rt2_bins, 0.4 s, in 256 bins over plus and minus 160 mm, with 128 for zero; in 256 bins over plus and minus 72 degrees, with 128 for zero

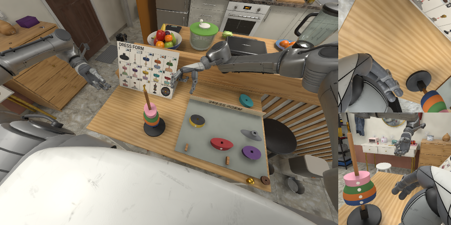R 530 85 217, -59 10 -80, -2 99 14, 84, tips 10 1 134, 26 102 135, 7 101 136, -11 43 71. L 427 469 226, -31 -95 -7, -2 -7 100, 27, tips 14 -23 134, 25 -66 137, 7 -67 137, -11 -43 72. Base. Camera 121 24 656, 49 16 -86, 31 -95 0

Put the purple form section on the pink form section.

0 126 72 115 127 134 101 48 128 128 128 128 128 128 128 128 128 128 128 128 128 128 128 128 128 128 188 128 128 128 128 128 128 128 128 128 128 128 128 128 128 128
